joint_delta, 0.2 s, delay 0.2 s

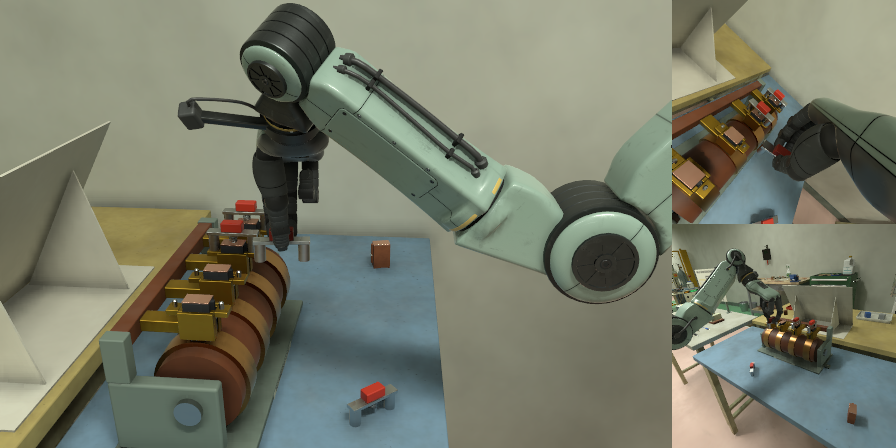R joints 2 32 95 -40 -114 58, 657 -140 1034, 0 0 -100, 14 -99 0, 11, tips 20 41 148, 31 72 150, 9 71 150, -13 51 68. Torso joints 699. Base. Camera 528 546 1332, 8 -92 -38, -100 -8 -1

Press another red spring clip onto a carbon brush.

R487571368487513586489t500517495i498491497m499491496r500499501
